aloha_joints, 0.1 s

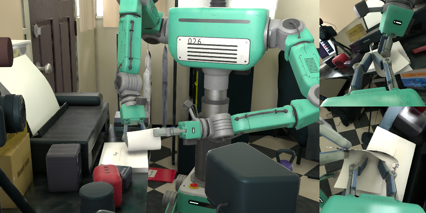R joints 120 -9 9 98 -44 19 20, 609 -97 32, 51 39 -77, 61 -79 0, 30. L joints 55 26 95 92 -63 17 -74, 583 -46 75, 60 -80 -1, -77 -58 -27, 3. Torso joints 230. Base. Camera 1575 359 448, -90 -36 -26, -37 93 1
[0.956, 0.454, 1.653, 1.610, -1.104, 0.298, -1.285, 0.02, 2.098, -0.149, 0.153, 1.704, -0.768, 0.340, 0.349, 0.26, 0.230, 0.000, 0.000, 0.000]

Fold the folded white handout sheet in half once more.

[0.996, 0.453, 1.587, 1.624, -1.127, 0.349, -1.396, 0.00, 2.087, -0.153, 0.151, 1.693, -0.764, 0.326, 0.353, 0.26, 0.229, 0.000, 0.000, 0.000]
